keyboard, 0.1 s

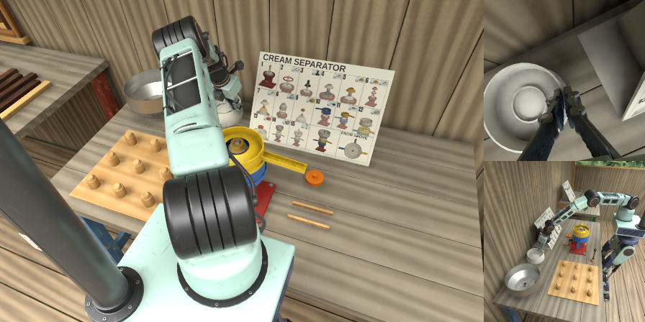R -70 770 978, 21 93 32, 84 0 -55, 4. Base. Camera 815, -5 73 68, 100 7 0

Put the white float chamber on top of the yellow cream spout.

> r5 s1 x4
